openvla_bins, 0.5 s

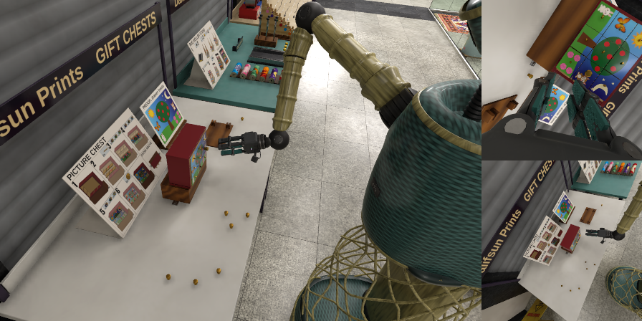R -70 -57 1351, -98 13 16, -20 -52 -83, 33. Base. Camera 987, 5 -75 -66

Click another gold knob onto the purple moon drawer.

123 119 156 166 136 68 67 128 128 128
